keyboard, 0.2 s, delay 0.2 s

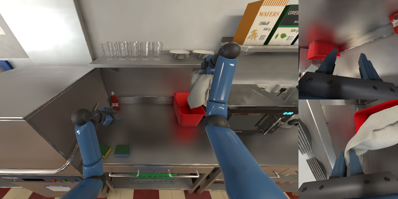R 342 223 634, 1 64 77, 0 77 -64, 14. L -200 449 456, 40 63 67, -68 -29 68, 56. Camera 741, 0 58 82, 100 0 0

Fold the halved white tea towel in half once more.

R> r6 x5 L> r6
